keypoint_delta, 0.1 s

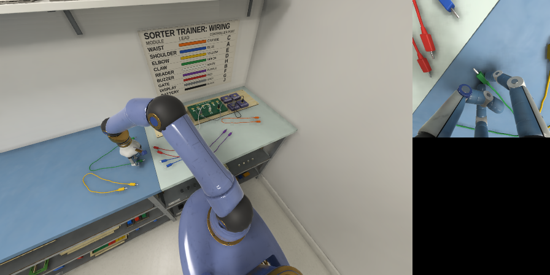R -357 637 377, 3 100 1, -79 3 -61, 26, tips 0 28 103, 15 8 146, -15 9 146. Base. Camera 654, 0 77 64, 100 0 0

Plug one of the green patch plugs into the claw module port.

R487501492524491514524502516t500500500i500500501m500500500 B500500500
